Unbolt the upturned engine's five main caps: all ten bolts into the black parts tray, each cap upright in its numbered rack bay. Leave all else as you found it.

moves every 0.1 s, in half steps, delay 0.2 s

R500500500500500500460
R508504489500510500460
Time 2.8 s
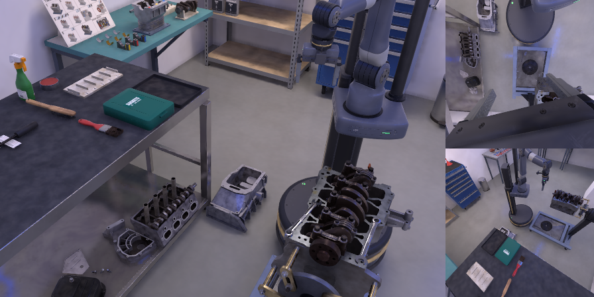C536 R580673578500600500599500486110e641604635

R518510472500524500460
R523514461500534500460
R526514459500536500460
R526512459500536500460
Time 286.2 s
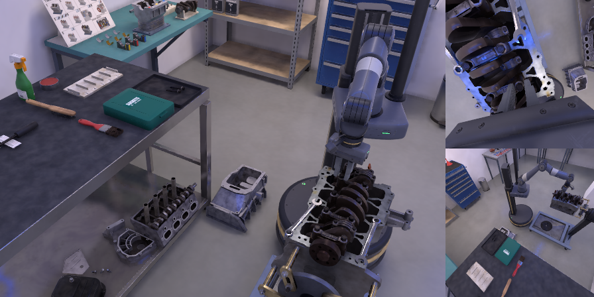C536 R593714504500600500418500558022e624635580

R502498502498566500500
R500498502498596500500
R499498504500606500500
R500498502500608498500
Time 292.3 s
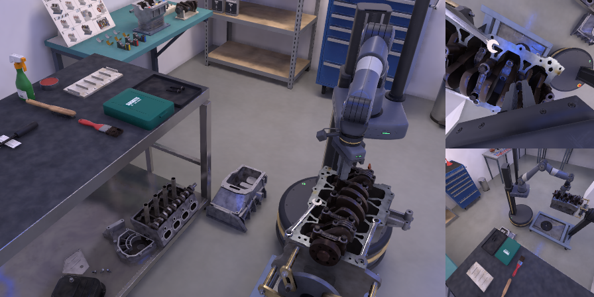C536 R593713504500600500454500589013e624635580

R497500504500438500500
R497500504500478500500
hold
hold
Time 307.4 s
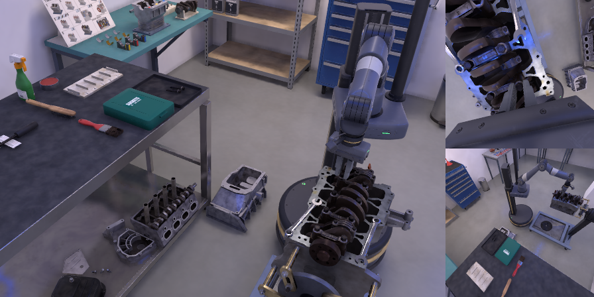C536 R593713504500600500418500558023e624635580

R502498502500508500500
R502498502500544500500
R502498502500584500500
R500498502500604500500
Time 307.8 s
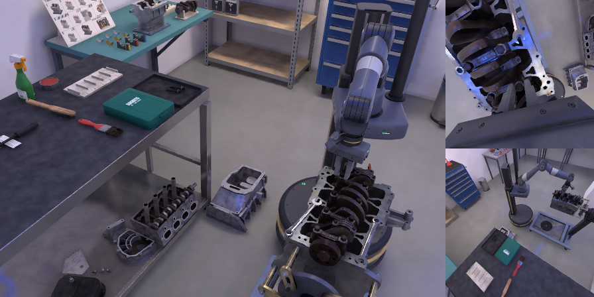C536 R593713504500600500433500574022e624635580

R500498502500610500500
R500498502500608500500
R499500504498606500500
R499498504498608500500
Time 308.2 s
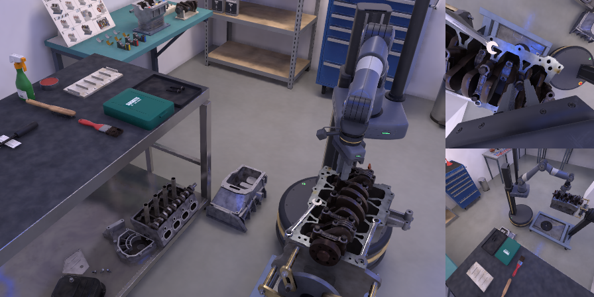C536 R593713504499600500497500600022e624635580

R500498502500608498500
R500498500500606498500
R502498502500606500500
R501498504500606500500
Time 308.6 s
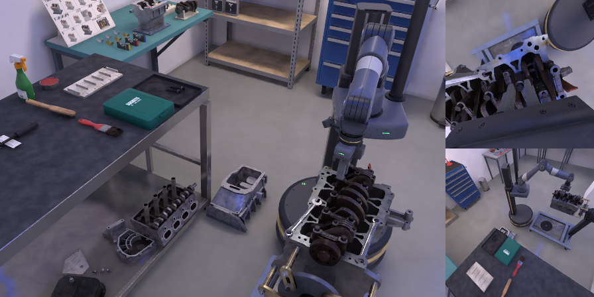C536 R593713504500600500577500564022e624635580

R502498502500606500500
R500498502500610500500
R500498502500606500500
R499498504500608500500
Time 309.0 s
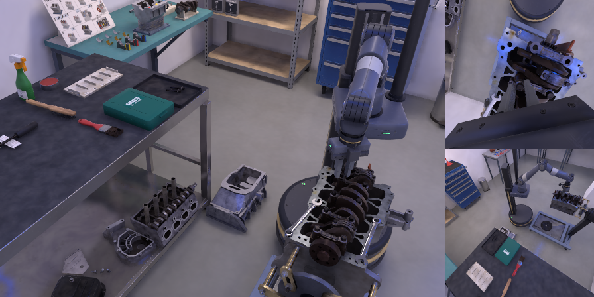C536 R593713504500600500600500499022e624635580

R500498502500608500500
R502498502498608500500
R502498502498608500500
R499498504500608500500
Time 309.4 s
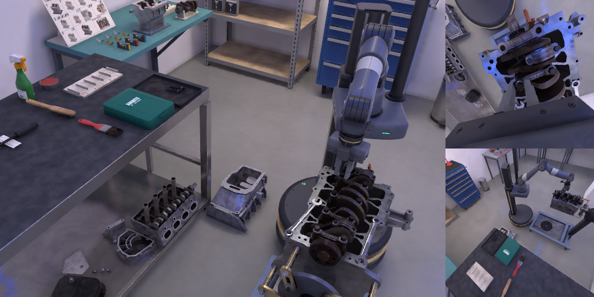C536 R593713504500600500561500421022e624635580

R498498502500608500500
R500498502500606500500
R500498502498608500500
R500498502498608500500
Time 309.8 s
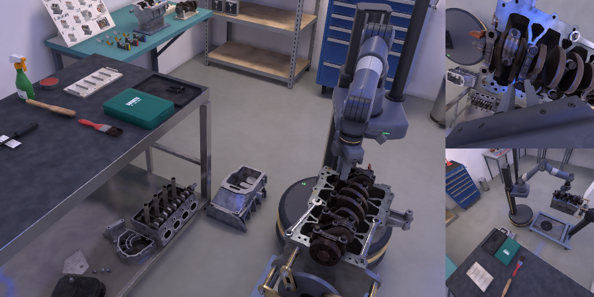C536 R593713504500600500495500400022e624635580

R502498502500608500500
R502498502500608500500
R500498502500600500500
R499498504498564500500
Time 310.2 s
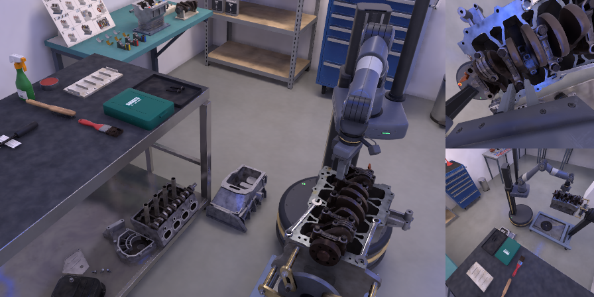C536 R593713504500600500425500434022e624635580

hold
R500498502500504500500
R500498500500500500478
hold
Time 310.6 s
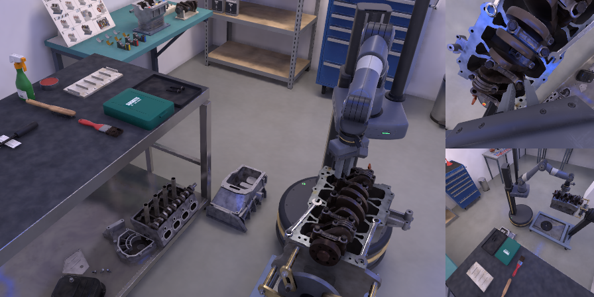C536 R593713504500600500409500459022e624635580

hold
hold
hold
hold
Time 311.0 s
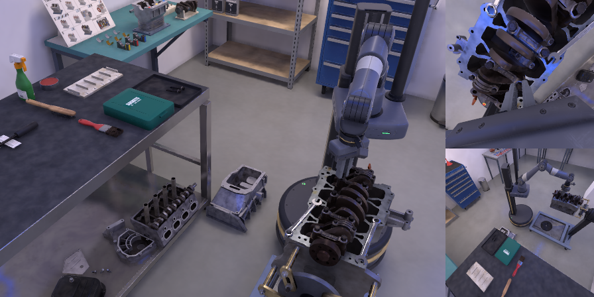C536 R593713504500600500409500458013e624635580

R500498502500456500500
R500498502500410500500
R500498502500394500500
R500498502500394500500
R500498502500394500500
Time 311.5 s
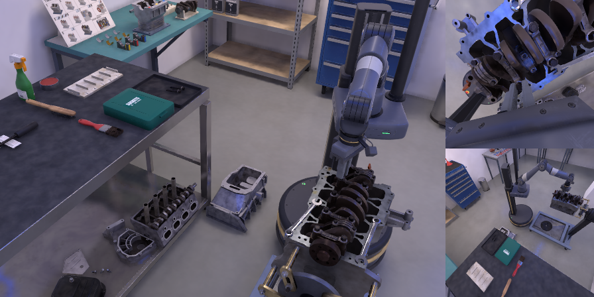C536 R593713504500600500443500418013e624635580

R500498502500392500500
R500498502500392500500
R499498504500392502500
R500498502500392502500
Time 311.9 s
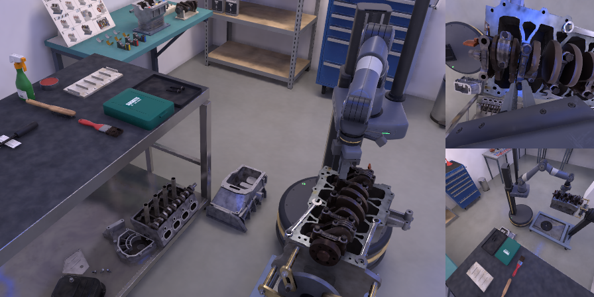C536 R593713504500600500519500402013e624635580

R500498502500394500500
R500498502500392500500
R499498504500392500500
R499498504500392500500
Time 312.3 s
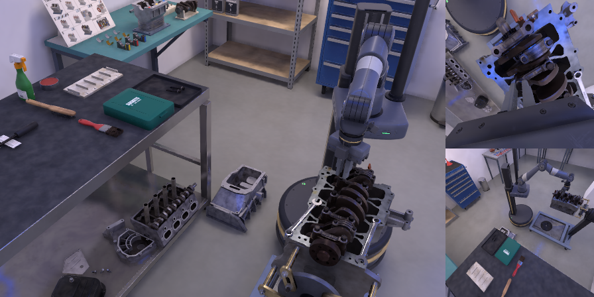C536 R593713504500600500589500454013e624635580

R499498504500392502500
R499498504500392502500
R499498504500392500500
R499498504502392500500
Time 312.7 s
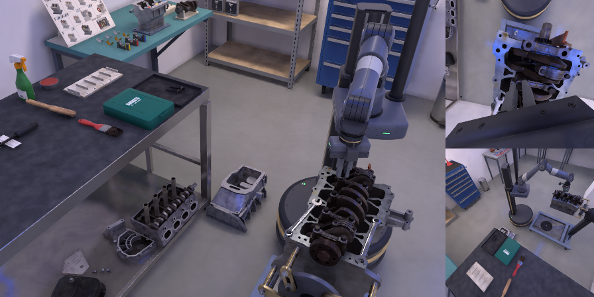C536 R593712504500600499595500533013e624635581

R499498504500392502500
R499498504500394502500
R497498504500392502500
R497498504500392502500
